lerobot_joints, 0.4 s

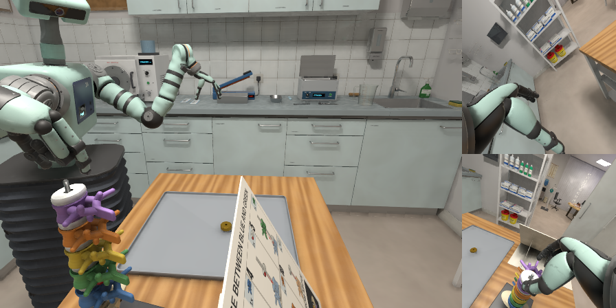R joints -22 77 74 79 130 -118 48, 271 -665 1178, 17 35 -92, 89 -45 -1, 30, tips 12 10 105, 13 68 106, 5 37 62. L joints 65 -14 25 108 44 -160 55, 535 166 1109, 0 0 -100, -100 0 0, 81, tips 13 10 103, 18 -89 104, 3 -90 105. Torso joints 270. Base. Camera 417 -988 1305, 17 91 -37, 98 -19 -1
{"right_j1.pos": -22.2, "right_j2.pos": 76.6, "right_j3.pos": 73.5, "right_j4.pos": 79.5, "right_j5.pos": 129.5, "right_j6.pos": -117.6, "right_j7.pos": 47.7, "right_grip.pos": 37, "right_thumb_x.pos": 12.4, "right_thumb_y.pos": 10.3, "right_thumb_z.pos": 104.6, "right_index_x.pos": 12.7, "right_index_y.pos": 68.5, "right_index_z.pos": 105.6, "right_middle_x.pos": 5.2, "right_middle_y.pos": 36.8, "right_middle_z.pos": 62.3, "left_j1.pos": 64.5, "left_j2.pos": -14.2, "left_j3.pos": 24.6, "left_j4.pos": 107.7, "left_j5.pos": 43.5, "left_j6.pos": -160.2, "left_j7.pos": 55.3, "left_grip.pos": 100, "left_thumb_x.pos": 12.8, "left_thumb_y.pos": 10.3, "left_thumb_z.pos": 103.3, "left_index_x.pos": 17.8, "left_index_y.pos": -89.0, "left_index_z.pos": 104.3, "left_middle_x.pos": 3.4, "left_middle_y.pos": -89.5, "left_middle_z.pos": 105.2, "t1.pos": 270.4, "forward.pos": 0.0, "left.pos": 0.0, "turn_left.pos": 0.0}

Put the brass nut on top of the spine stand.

{"right_j1.pos": -20.1, "right_j2.pos": 80.2, "right_j3.pos": 65.6, "right_j4.pos": 88.8, "right_j5.pos": 125.6, "right_j6.pos": -110.2, "right_j7.pos": 50.7, "right_grip.pos": 37, "right_thumb_x.pos": 12.3, "right_thumb_y.pos": 10.4, "right_thumb_z.pos": 104.6, "right_index_x.pos": 12.8, "right_index_y.pos": 68.0, "right_index_z.pos": 105.6, "right_middle_x.pos": 5.3, "right_middle_y.pos": 36.8, "right_middle_z.pos": 61.7, "left_j1.pos": 64.5, "left_j2.pos": -14.2, "left_j3.pos": 24.6, "left_j4.pos": 107.7, "left_j5.pos": 43.5, "left_j6.pos": -160.2, "left_j7.pos": 55.3, "left_grip.pos": 100, "left_thumb_x.pos": 12.8, "left_thumb_y.pos": 10.3, "left_thumb_z.pos": 103.3, "left_index_x.pos": 17.8, "left_index_y.pos": -89.0, "left_index_z.pos": 104.3, "left_middle_x.pos": 3.4, "left_middle_y.pos": -89.5, "left_middle_z.pos": 105.3, "t1.pos": 270.3, "forward.pos": 0.1, "left.pos": 0.1, "turn_left.pos": 0.0}
